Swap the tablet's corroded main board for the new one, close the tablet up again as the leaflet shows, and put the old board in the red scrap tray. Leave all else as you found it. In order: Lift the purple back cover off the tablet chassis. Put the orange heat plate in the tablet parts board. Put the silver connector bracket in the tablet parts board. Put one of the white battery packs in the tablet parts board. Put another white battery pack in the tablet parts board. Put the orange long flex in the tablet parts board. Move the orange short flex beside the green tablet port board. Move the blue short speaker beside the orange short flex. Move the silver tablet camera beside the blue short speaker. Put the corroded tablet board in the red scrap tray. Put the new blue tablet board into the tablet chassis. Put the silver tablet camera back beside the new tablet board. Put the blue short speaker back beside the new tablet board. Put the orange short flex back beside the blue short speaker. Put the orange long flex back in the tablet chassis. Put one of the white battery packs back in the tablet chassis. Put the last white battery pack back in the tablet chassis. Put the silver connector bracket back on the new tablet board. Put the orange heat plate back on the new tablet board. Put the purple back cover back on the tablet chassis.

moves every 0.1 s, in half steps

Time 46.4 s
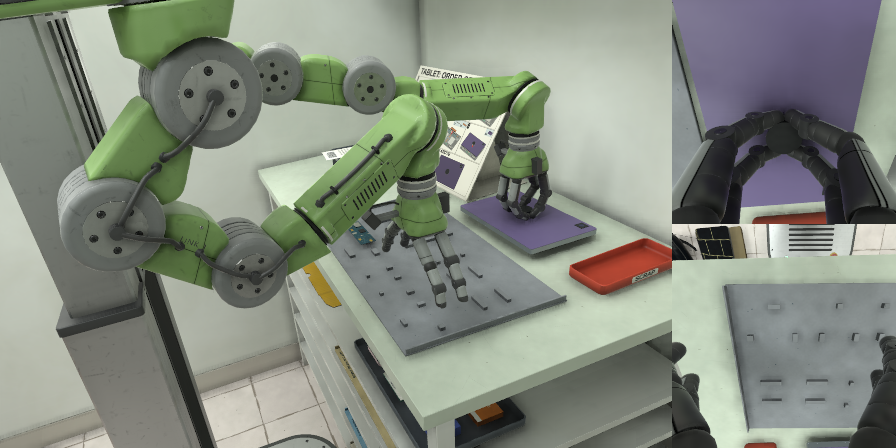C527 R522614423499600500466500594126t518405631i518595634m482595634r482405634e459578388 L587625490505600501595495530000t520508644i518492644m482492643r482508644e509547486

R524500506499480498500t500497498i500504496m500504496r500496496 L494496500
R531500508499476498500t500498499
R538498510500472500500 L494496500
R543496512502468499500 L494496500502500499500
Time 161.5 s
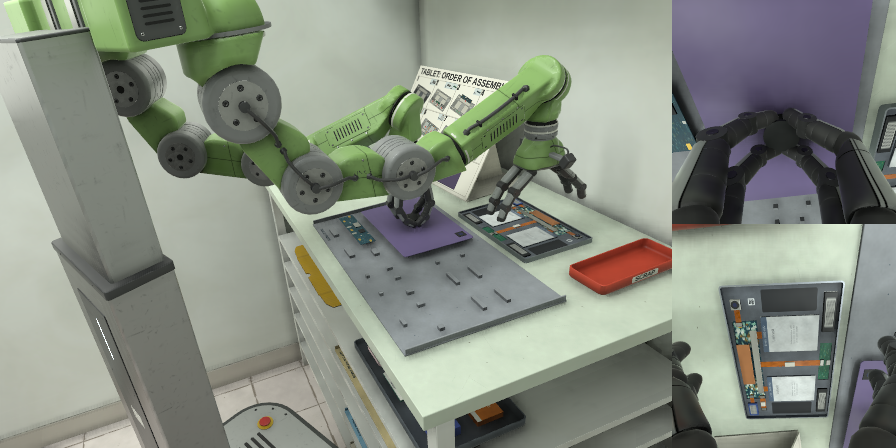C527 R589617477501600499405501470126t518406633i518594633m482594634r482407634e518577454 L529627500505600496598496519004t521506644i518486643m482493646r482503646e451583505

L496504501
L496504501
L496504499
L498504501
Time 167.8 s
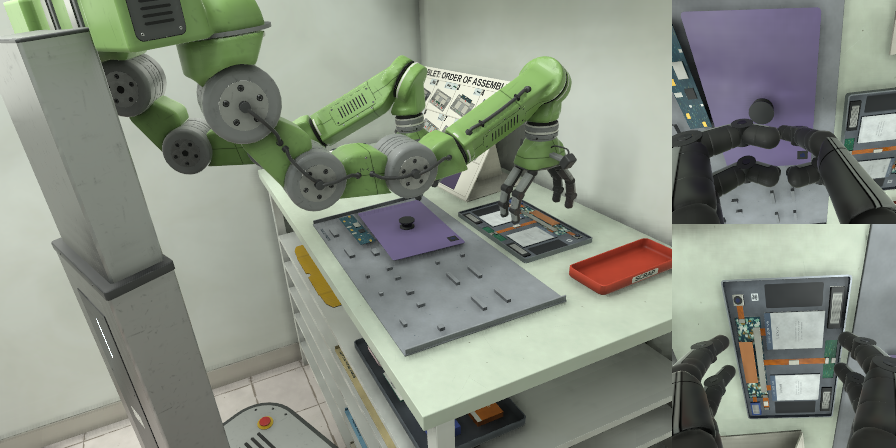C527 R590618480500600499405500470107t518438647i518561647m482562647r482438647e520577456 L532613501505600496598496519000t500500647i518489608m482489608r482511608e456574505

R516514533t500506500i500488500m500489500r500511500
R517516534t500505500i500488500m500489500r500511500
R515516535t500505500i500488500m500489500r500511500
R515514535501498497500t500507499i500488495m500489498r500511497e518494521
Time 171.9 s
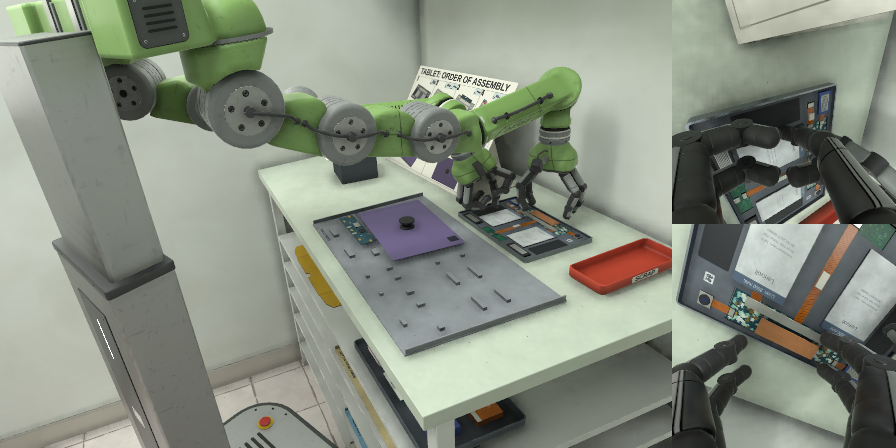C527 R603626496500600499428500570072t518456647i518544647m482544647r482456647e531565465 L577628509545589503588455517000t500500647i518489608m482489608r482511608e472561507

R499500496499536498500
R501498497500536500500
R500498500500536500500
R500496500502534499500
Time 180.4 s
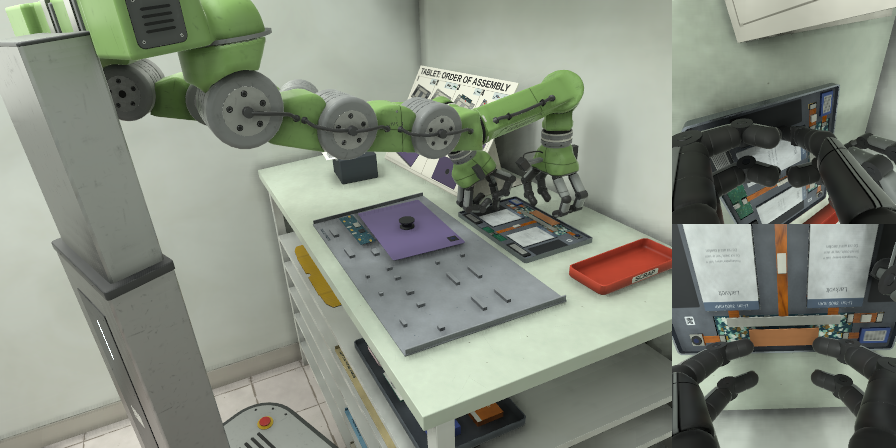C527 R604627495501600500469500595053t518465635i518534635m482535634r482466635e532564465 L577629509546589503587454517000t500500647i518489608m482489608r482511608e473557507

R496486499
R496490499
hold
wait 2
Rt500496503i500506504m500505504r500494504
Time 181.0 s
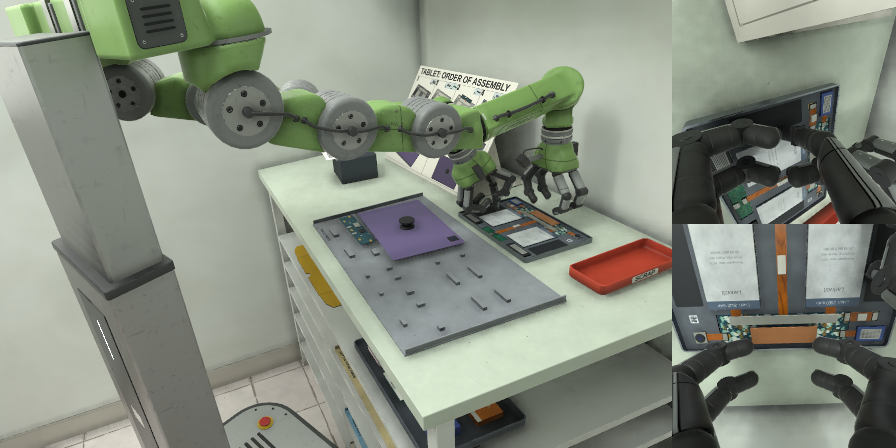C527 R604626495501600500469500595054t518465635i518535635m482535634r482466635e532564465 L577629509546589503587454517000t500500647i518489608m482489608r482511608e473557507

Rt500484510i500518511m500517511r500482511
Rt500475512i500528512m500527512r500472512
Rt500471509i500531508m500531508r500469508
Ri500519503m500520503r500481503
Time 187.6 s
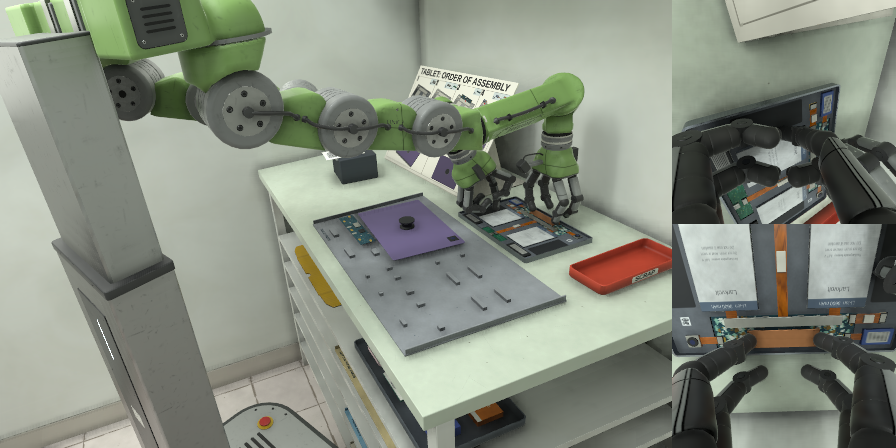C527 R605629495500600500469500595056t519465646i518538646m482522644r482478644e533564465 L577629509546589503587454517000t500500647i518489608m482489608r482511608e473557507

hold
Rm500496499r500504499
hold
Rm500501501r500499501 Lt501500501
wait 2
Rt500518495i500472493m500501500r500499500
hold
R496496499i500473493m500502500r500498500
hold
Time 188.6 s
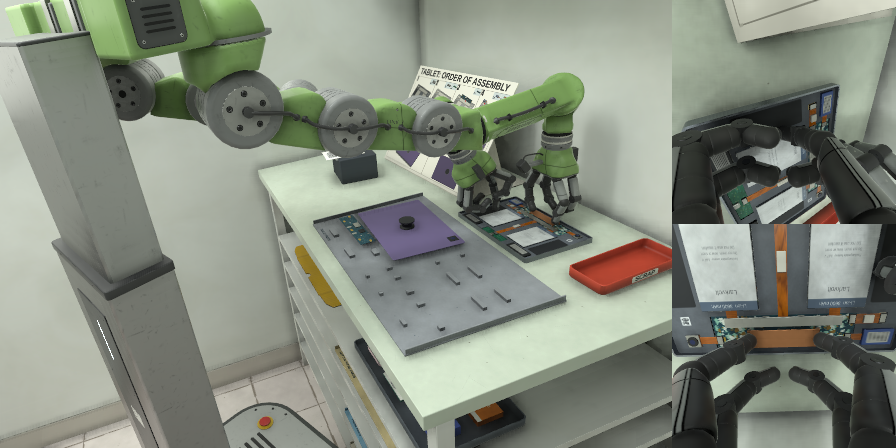C527 R605629495500600500469500595056t519466646i518538647m482513641r482487641e533564465 L577629509546589503587454517000t500500647i518489608m482489608r482511608e473557507

R497494499t500519495i500471493m500499500r500501500
Lt501501501
hold
R495494498
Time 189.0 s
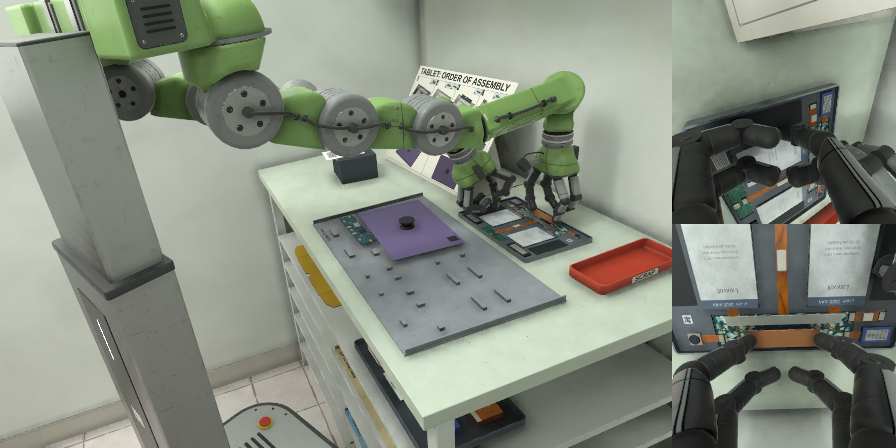C527 R605628495501600500469500595056t519466646i518538647m482512641r482488641e533563465 L577629509546589503587454517000t500500647i518489608m482489608r482511608e473557507

R493496498
R496496499
R496496501
Ri500473493m500501500r500499500
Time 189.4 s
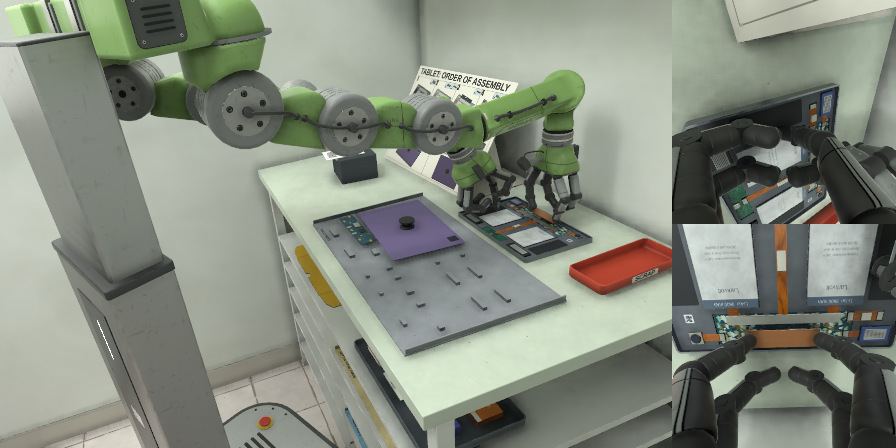C527 R605628496501600500469500595056t519466646i518538647m482511641r482489641e533563466 L577629509546589503587454517000t500500647i518489608m482489608r482511608e473557507

hold
R495496498
hold
hold
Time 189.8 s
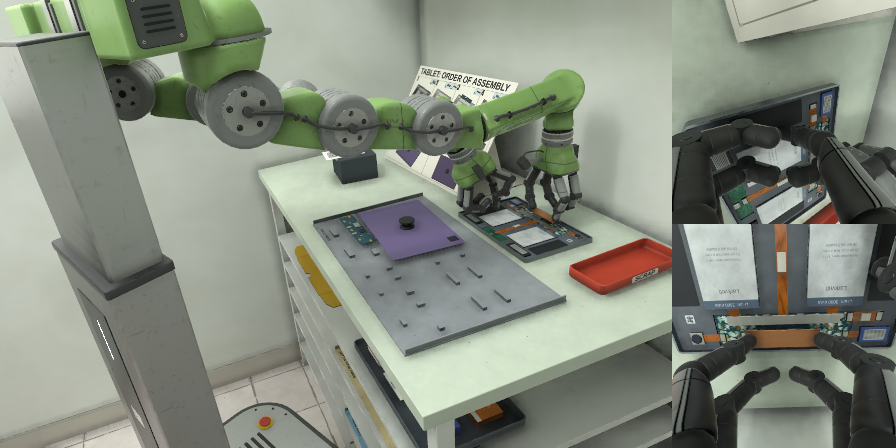C527 R605628495500600500469500595056t519466646i518538647m482512641r482488641e533563466 L577629509546589503587454517000t500500647i518489608m482489608r482511608e473557507

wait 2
R494492500
R494484500
R490476491
R485472476
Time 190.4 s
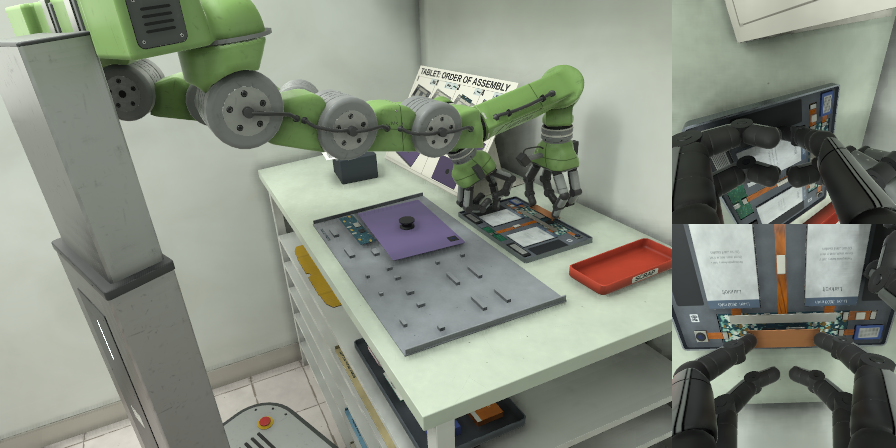C527 R604625495501600500469500595056t519466646i518538647m482512641r482488641e532565465 L577629509546589503587454517000t500500647i518489608m482489608r482511608e473557507

R475482454
R469492437
R462500429 Lt501501500
R463500426
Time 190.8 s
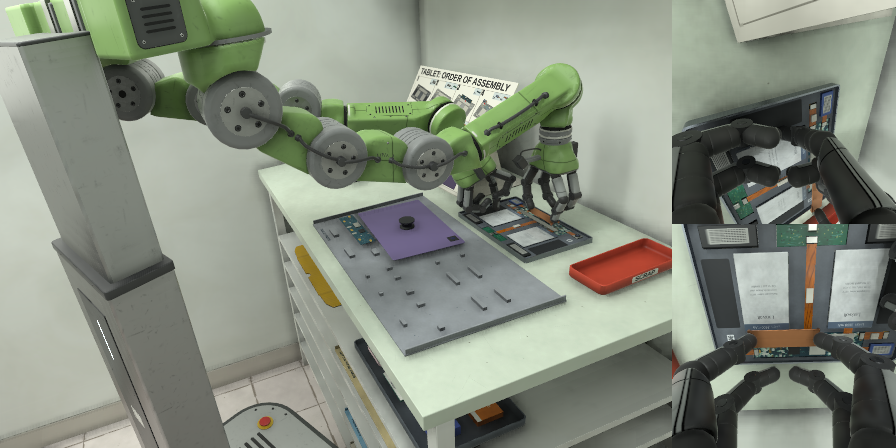C527 R599622484501600500469500595056t519466646i518538647m482512641r482488641e527578458 L577629509546589503587454517000t500500647i518489608m482489608r482511608e473557507

R463502428
R463500428
R462500429
R459502428e465512462
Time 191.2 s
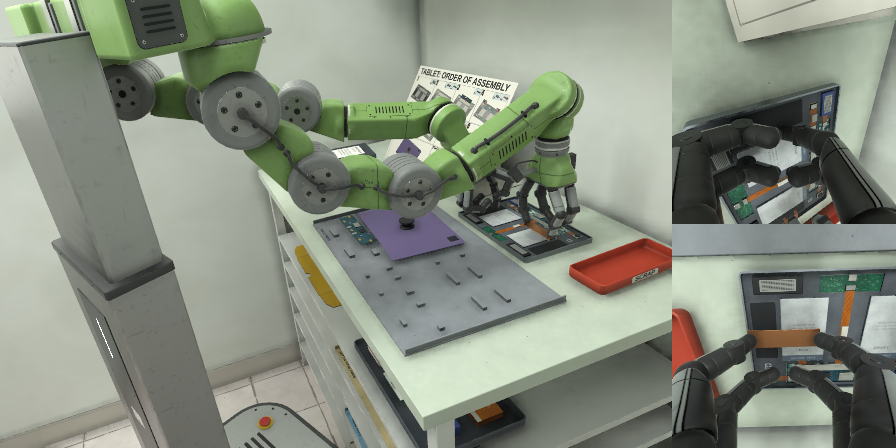C527 R591623469501600501469500595056t519466646i518538647m482512641r482488641e520586451 L577630509546589503587454517000t500501646i518489608m482489608r482511608e473557507

R460502425 L489508500t500499501
R462502424e461494463
R465500426
R463502426e462488465
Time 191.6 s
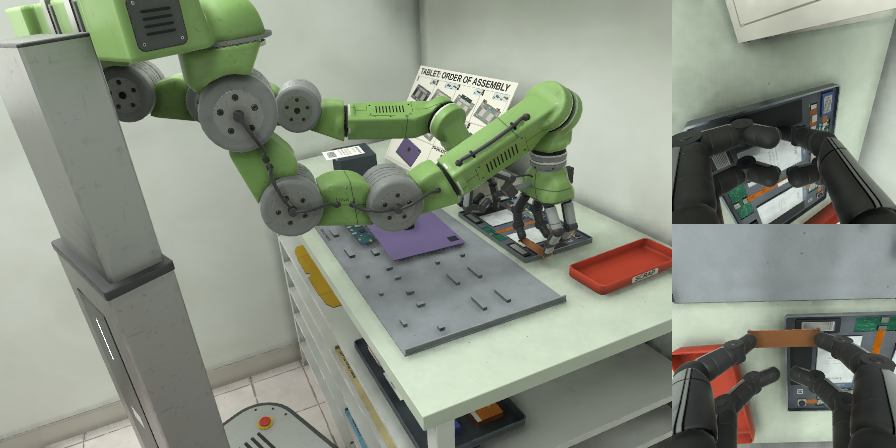C527 R584623454501600500469500595056t519466646i518538647m482512641r482488641e511586443 L577629509546589503587454517000t500500647i518489608m482489608r482511608e473557507

R462504429
R462510431e462492471
R471516443 Lt501499500
R479522459
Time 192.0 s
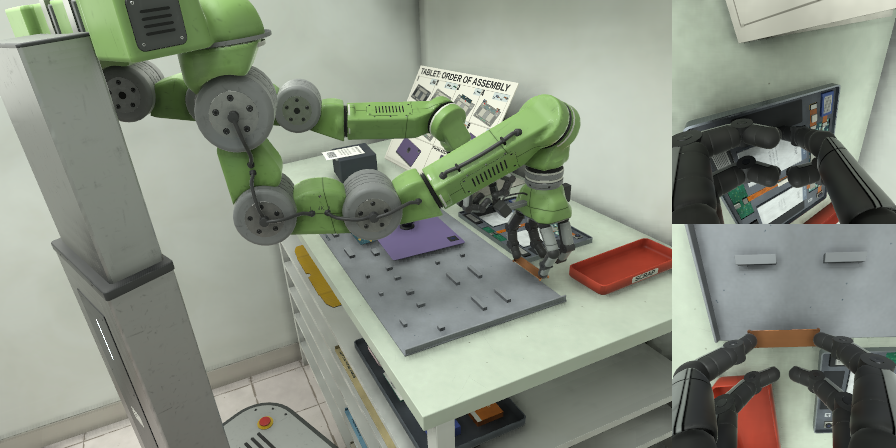C527 R577625440501600500469500595056t519466646i518538647m482512641r482488641e503586437 L577629509546589503587454517000t500501647i518489608m482489608r482511608e473557507

R488522479
R494518494
hold
R498502501 Lt501499500
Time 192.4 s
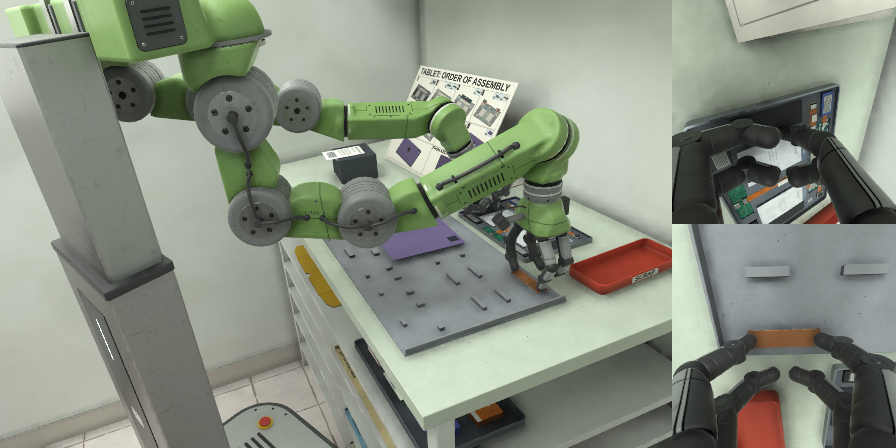C527 R575629438500600500469500595056t519466646i518538647m482512641r482488641e501588436 L577629509546589503587454517000t500500647i518489608m482489608r482511608e473557507

hold
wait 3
R501500502
hold
hold
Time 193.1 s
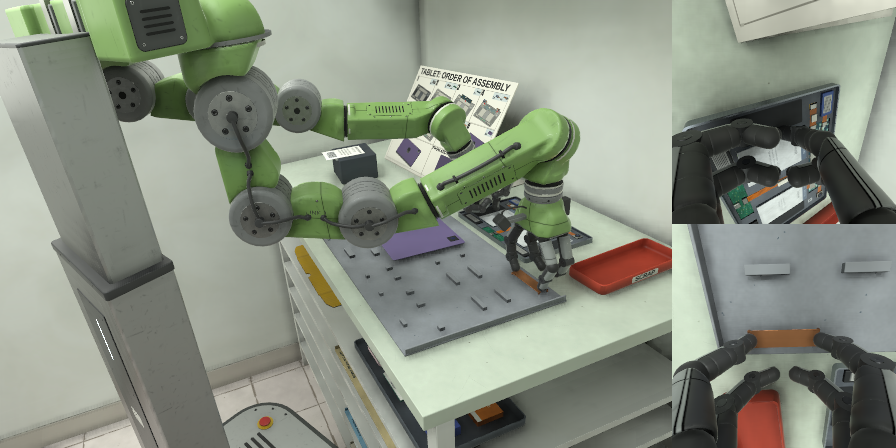C527 R576629438500600500469500595056t519466646i518538647m482512641r482488641e502588436 L577629509546589503587454517000t500501647i518489608m482489608r482511608e473557507

hold
Lt501499499
R498500501
R498502501 Lt501498499
R498498501 Le492534501
L489510500e492530501
Lt501497500e496514501
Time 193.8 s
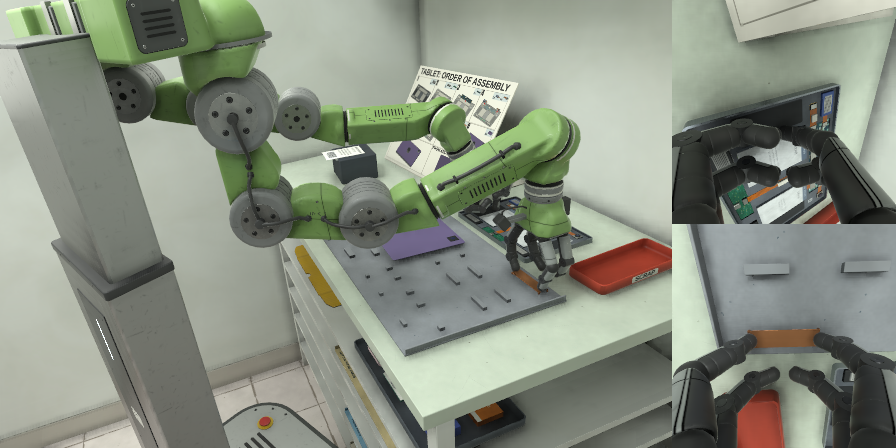C527 R576629438500600500469500595056t519466646i518538647m482512641r482488641e502589436 L577629509546589503587454517000t500501646i518489608m482489608r482511608e472561507

Le498498501
hold
hold
Ri500472493
Rt500515496i500476494m500503501r500497501 L489514500e503490501
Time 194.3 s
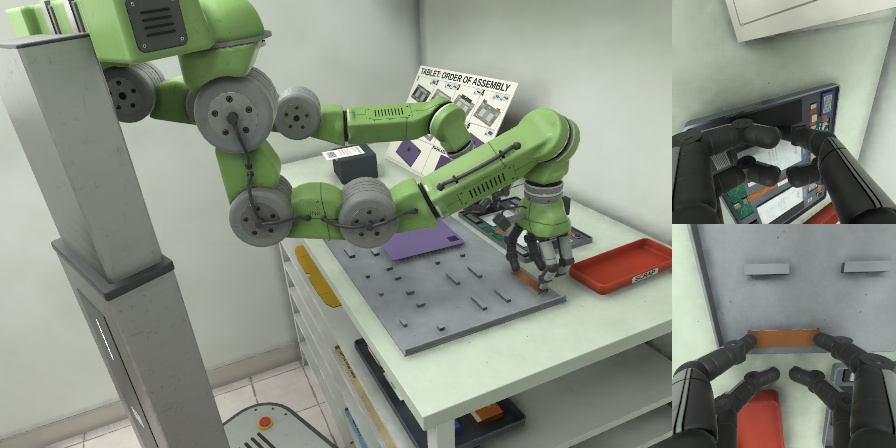C527 R576629438500600500469500595056t519466646i518538647m482512641r482488641e502588436 L577629509546589503587454517000t500500647i518489608m482489608r482511608e472561507

Rt500505499i500488498m500515504r500485504 L489516500e504482501
Rt500495500i500501500m500527505r500473505 L487518500
Rt500491500i500505500m500527504r500473504
Rt500491500i500507500 L487520498499500503500
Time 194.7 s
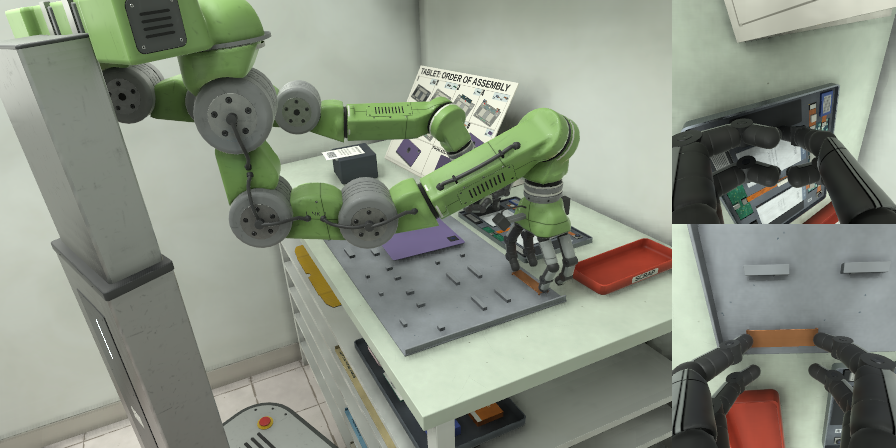C527 R576629438501600500469500595063t519460646i518539647m482538647r482462647e502589436 L577629509547588503587454517000t500500647i518489608m482489608r482511608e473558507

Rt500495500i500506500
hold
Ri500501500
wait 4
R498496501
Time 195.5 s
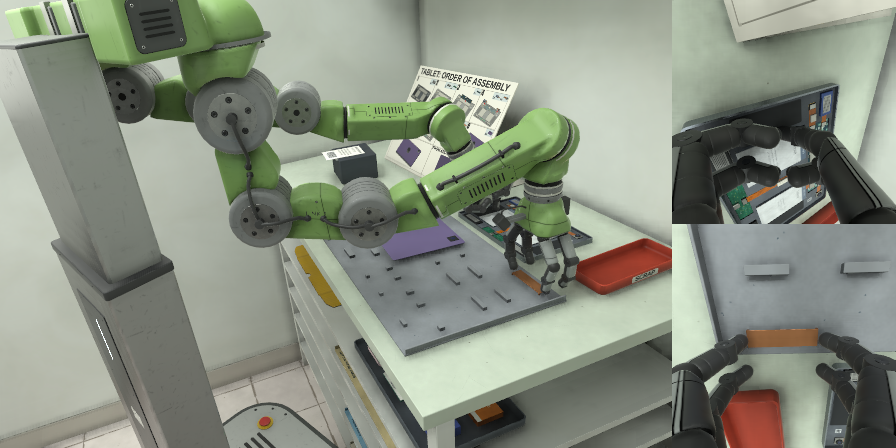C527 R576629438501600500469500595070t519457646i518543647m482543647r482457647e502589436 L577629509547588503587453517000t500500647i518489608m482489608r482511608e473558507

R498492501
R500486500 Lt501499500
R501482502
R502474506
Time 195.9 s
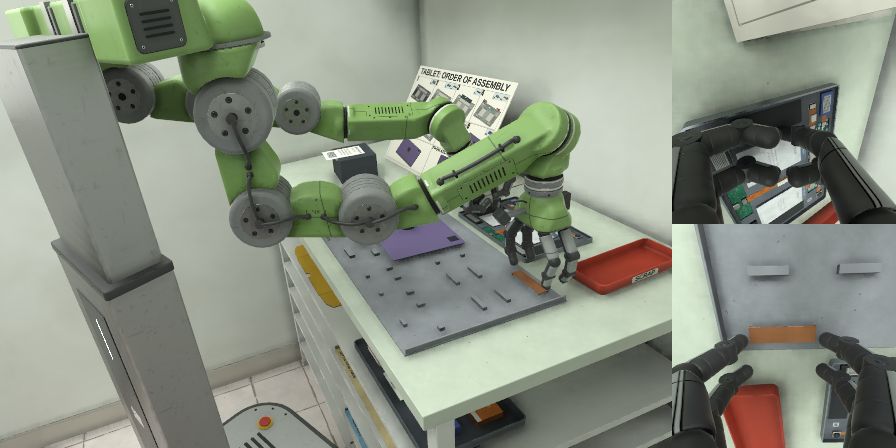C527 R576626438501600500469500595070t519457646i518543647m482543647r482457647e502587436 L577629509547588503587453517000t500500646i518489608m482489608r482511608e473558507

R502470510e506470504
R503472514
R504476518 Lt501499501
R503482514e506480504
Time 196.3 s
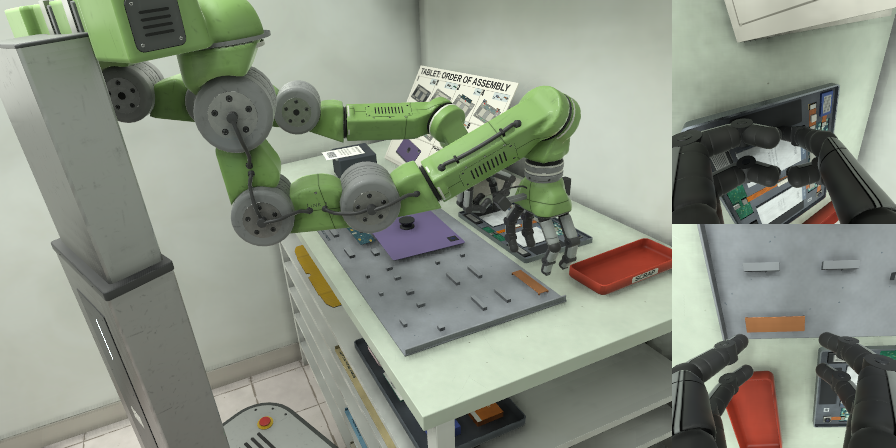C527 R577621441501600500469500595070t519457646i518543647m482543647r482457647e503582437 L577629509547588503587453517000t500500647i518489608m482489608r482511608e473558507

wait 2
L487520498
hold
R501500502
hold
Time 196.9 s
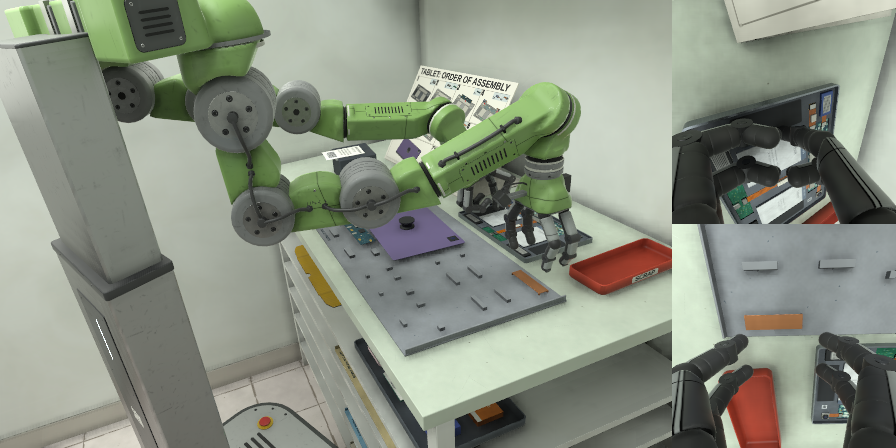C527 R577620441501600500469500595070t519457646i518543647m482543647r482457647e503580437 L577629509547588503587453517000t500500647i518489608m482489608r482511608e473558507

R500500500
hold
R500500500
Lt502500500
Rr500499500
Rt500495502i500505501m500506501r500494501
Rt500484503i500516502m500516502r500484502
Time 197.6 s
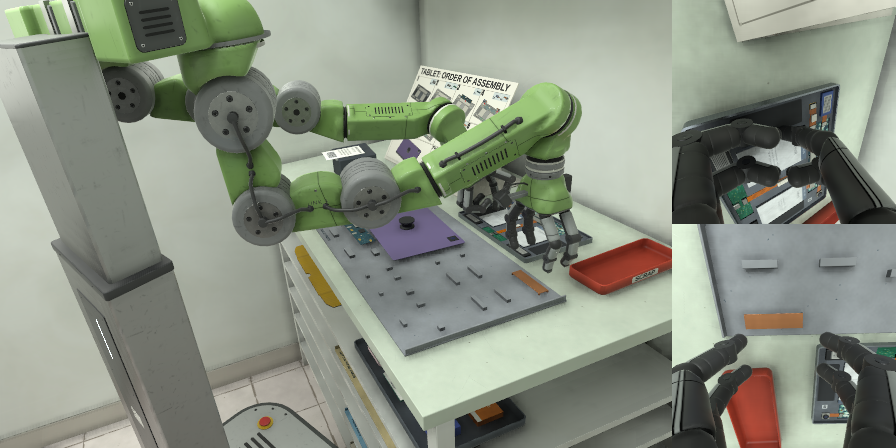C527 R577620441501600500469500595076t519454647i518546647m482546647r482454647e503580437 L577629509547588503587453517000t500500646i518489608m482489608r482511608e473558507

Rt500479502i500525501m500525501r500475501
Rt500476499i500525499m500525499r500475499
Rt500485498m500517498
Rt500490497 Lt501499501
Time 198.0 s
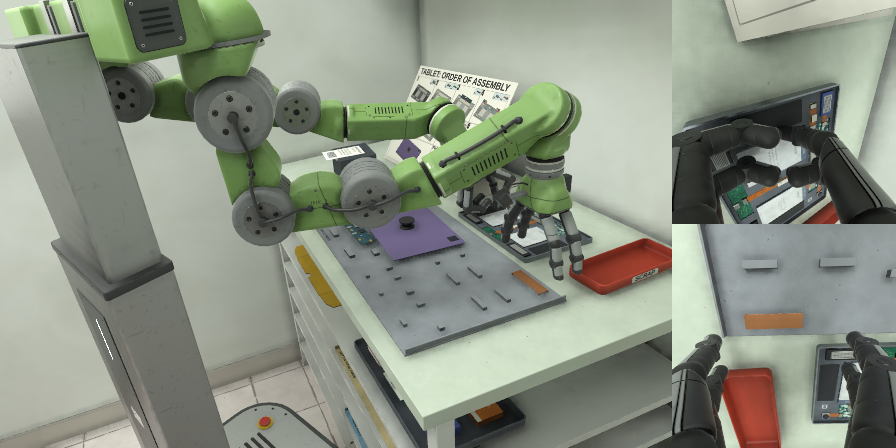C527 R577620441501600500469500595126t519428648i518572647m482573647r482428647e503580437 L577629509547588503587453517000t500500646i518489608m482489608r482511608e473558507

Rt500496499
Rt500499499
Rt500507501i500497500m500497500r500503500 Lt501499501
R501500504500498500500t500513500i500492500m500491500r500508500
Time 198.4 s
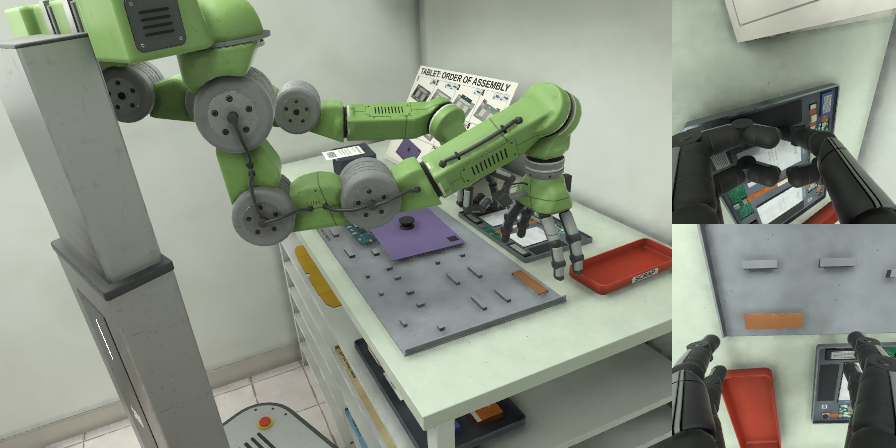C527 R577620441501600500469500595125t519430647i518571647m482572647r482429647e503580437 L577629509547588503587453517000t500500647i518489608m482489608r482511608e473558507

R503500508500494500500t500512500i500489500m500489500r500511500
R503500514500490500500t500509499i500490499m500490499r500510499
R505500519500484500500t500506499i500490499m500490499r500510499
R508500527500478500500t500505500i500489500m500489500r500510500 Lt502499500
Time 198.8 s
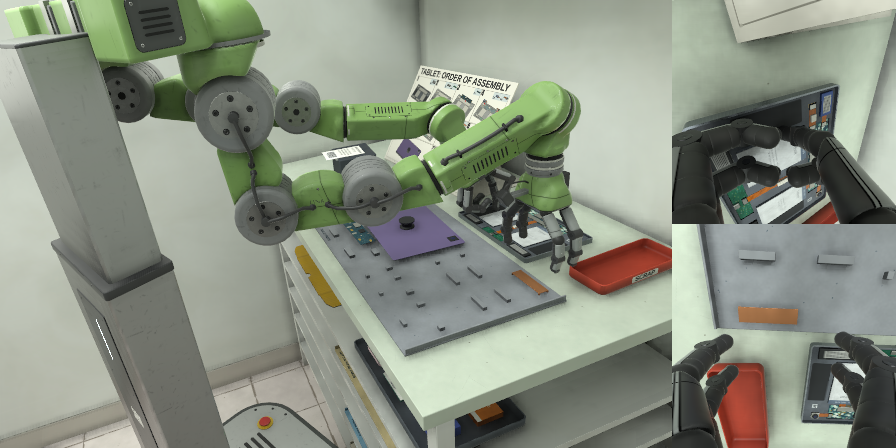C527 R578620445500600500460500592099t519442646i518558647m482558647r482442647e504580438 L577629509547588503587453517000t500500647i518489608m482489608r482511608e473558507

R510500533500472500500t500505500i500488500m500488500r500511500
R512502538500468500500t500505500i500488500m500488500r500512500
R514500544499466498500t500507500i500488496m500488496r500511497
R514500546499464498500t500508500i500488490m500488491r500511492
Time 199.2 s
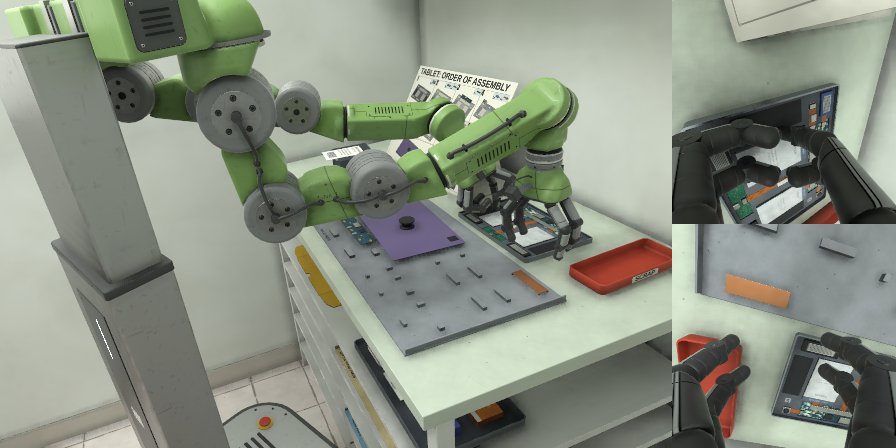C527 R581621453501600500440501580077t519449646i518543645m482543645r482456645e507579441 L577629509547588503587453517000t500500647i518489608m482489608r482511608e473558507

R514500546500462500500t500508500i500487485m500487485r500512486
R516500545500462500500t500508497i500489488m500489488r500512487
R514502546500464500500t500509492i500490493m500490492r500511491
R513502547501464497500t500509489i500490497m500490497r500511496
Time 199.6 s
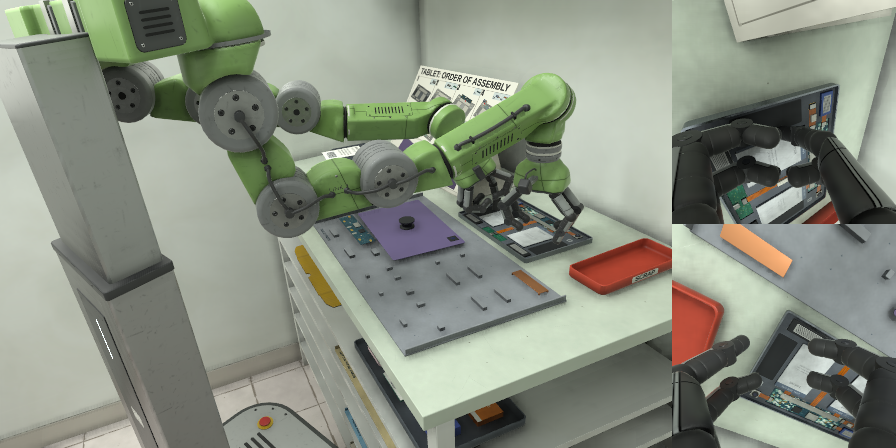C527 R584621462500600499421500561051t519461641i518528631m482529631r482471631e511576446 L577629509547588503587453517000t500500647i518489608m482489608r482511608e473558507

R512500545501462497500t500512487i500490499m500490499r500509499
R510500545500462500500t500510491i500488500m500488500r500512500 Lt502500501
R512500545500464500500t500508495i500489500m500489500r500511500
R513502547502464499500t500506499i500495500m500495500r500505500
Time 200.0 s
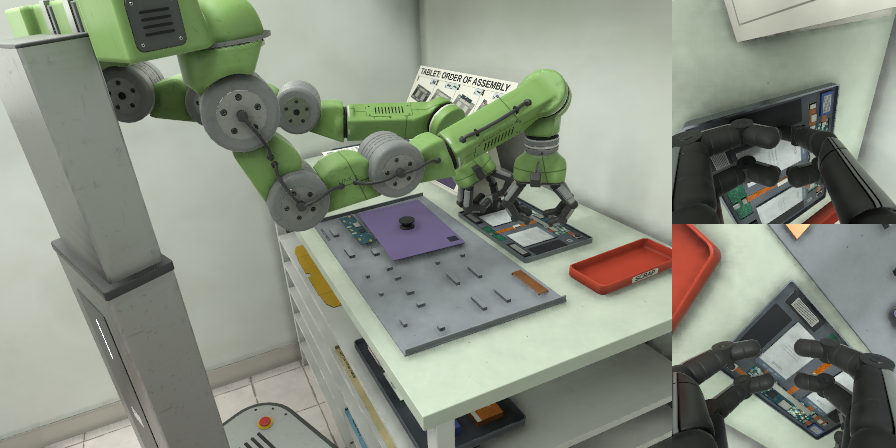C527 R587621471500600500408500538027t519473631i518516631m482516631r482484631e514574450 L577629509547588503587453517000t500500647i518489608m482489608r482511608e473558507

R514504546501462497500t500505500i500496500m500496500r500505500
R517504547499462498500t500507500
R517504547499464498500t500511500 Lt501500501
R518506544500464500500t500507500
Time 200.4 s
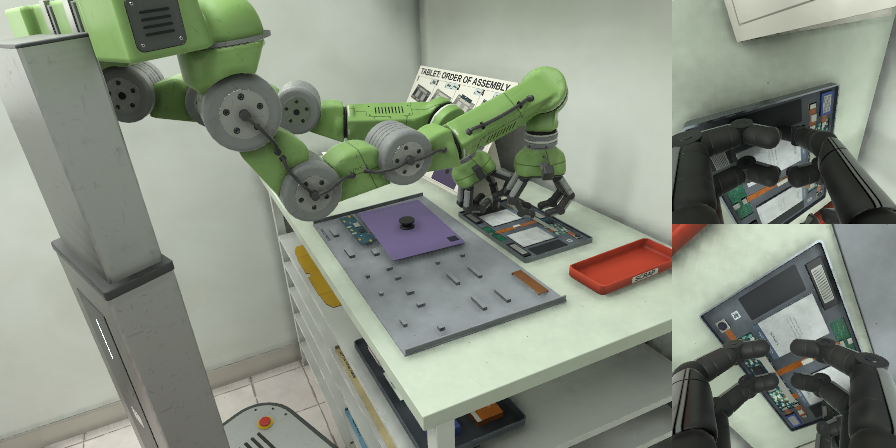C527 R590622481500600499401501512014t519482631i518513631m482514631r482487631e518571455 L577629509547588503587453517000t500500647i518489608m482489608r482511608e473558507

R519510540502464499500t500506500
R519512540502462499500t500500499i500498499m500498499r500502499
R517514541501464497500t500503497i500493496m500493496r500507496
R515516535499468498500t500501499i500498499m500498499r500502499
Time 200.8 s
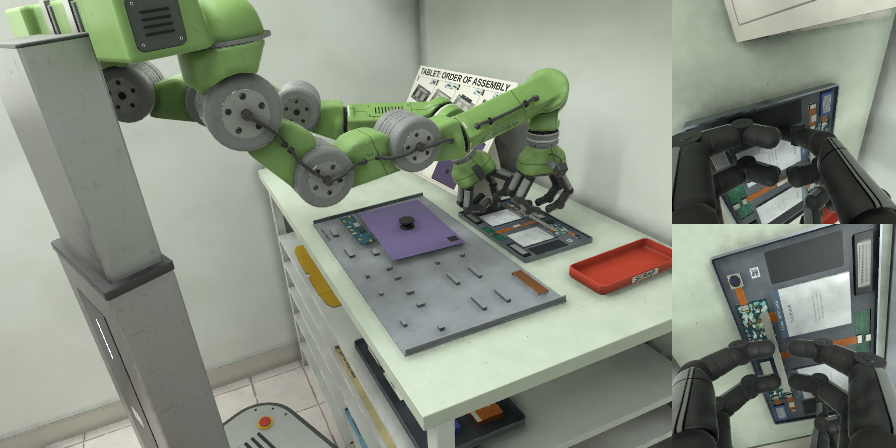C527 R594625489500600500401500486007t519486629i518510629m482510629r482490629e523567460 L577629509547588503587453517000t500500647i518489608m482489608r482511608e473558507

R512516528499472498500t500502501i500502501m500502501r500498501
R510518516501476497500m500504502
R505520507502482499500
R500514500502488499500
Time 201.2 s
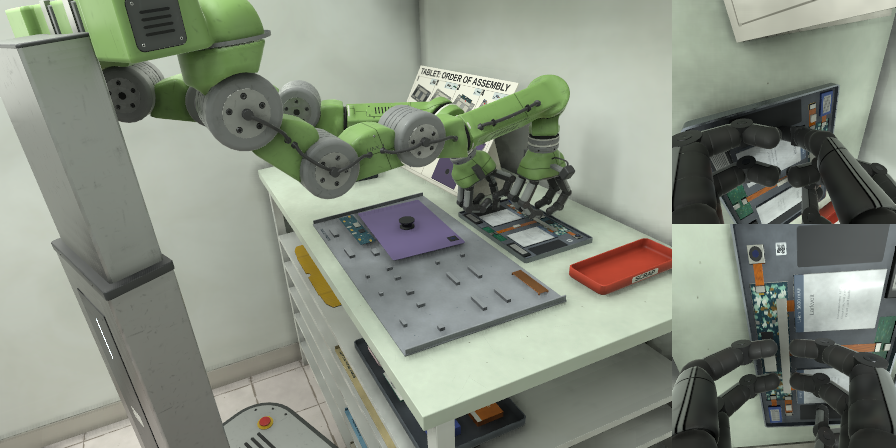C527 R596629492500600500404500471009t519487631i518513631m482513630r482487631e525566462 L577629509547588503587453517000t500500647i518489608m482489608r482511608e473558507

R499508498500494500500e500512500
hold
hold
R498500501
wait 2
R498500501
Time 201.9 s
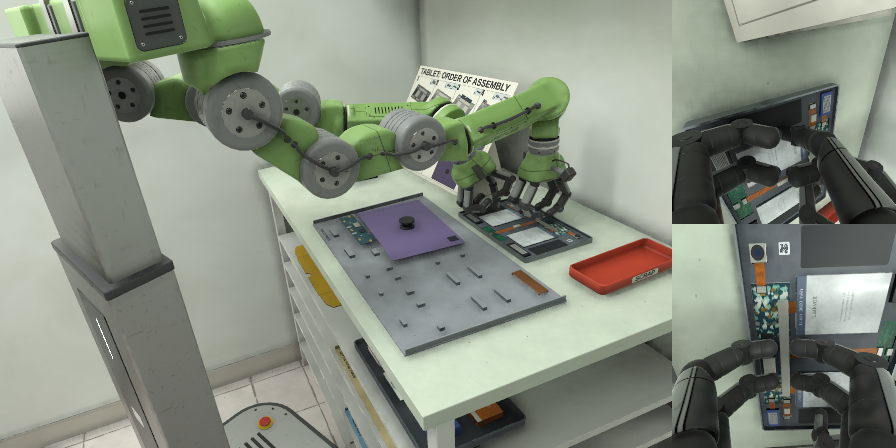C527 R596630492501600500405500469010t519487631i518513631m482513630r482487631e525568462 L577629509547588503587453517000t500500647i518489608m482489608r482511608e473558507

R498504501500498500500
R496510501
R497512503500498500500
R497512503
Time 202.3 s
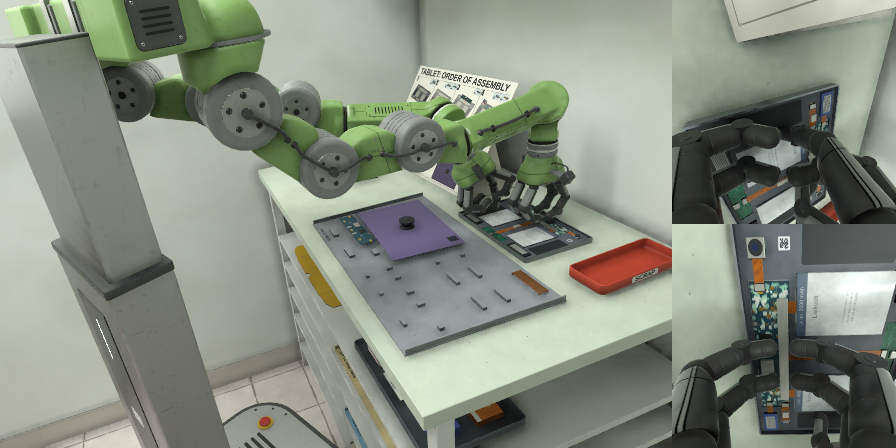C527 R596632492500600500405500468010t519487631i518513631m482513630r482487631e525569462 L577629509547588503587453517000t500500647i518489608m482489608r482511608e473558507

hold
R498504501 Lt502501501
R500502500
R500504500
